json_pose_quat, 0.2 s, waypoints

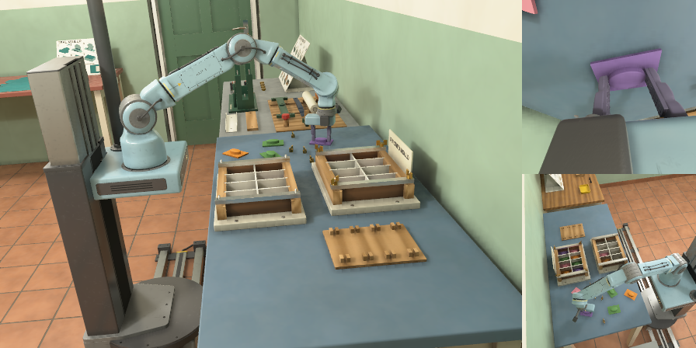R 711 95 21, 1 0 -100, -92 39 -1, 45. Base. Camera 404 -1569 603, 3 92 -39, 100 -6 -7
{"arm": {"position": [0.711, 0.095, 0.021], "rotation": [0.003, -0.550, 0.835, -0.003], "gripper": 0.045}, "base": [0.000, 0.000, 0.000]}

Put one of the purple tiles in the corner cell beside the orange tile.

{"arm": {"position": [0.711, 0.095, 0.034], "gripper": 0.036}}
